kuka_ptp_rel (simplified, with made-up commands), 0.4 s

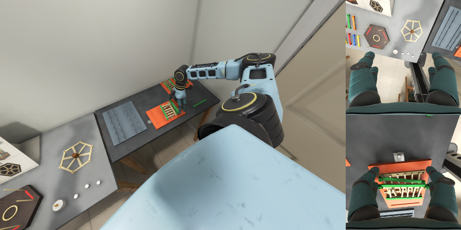R joints 43 80 -67 97 88 -65 -148, 404 -413 844, -1 15 -99, -95 31 5, 95, tips 19 -57 133, 19 54 133, -19 66 130, -19 -66 130. L joints 98 40 -70 76 -90 115 -53, 533 249 1180, 0 0 -100, 0 -100 0, 112, tips 19 66 131, 19 -66 131, -19 -66 131, -19 66 131. Torso joints 744. Base. Head -47 57. Camera 102 -52 1431, 38 -40 -84, -73 -69 0

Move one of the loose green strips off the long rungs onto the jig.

R: PTP_REL {A1 0.24, A2 0.25, A3 0.20, A4 0.34, A5 0.13, A6 -0.42, A7 0.12}
R: GRIP(94.9)
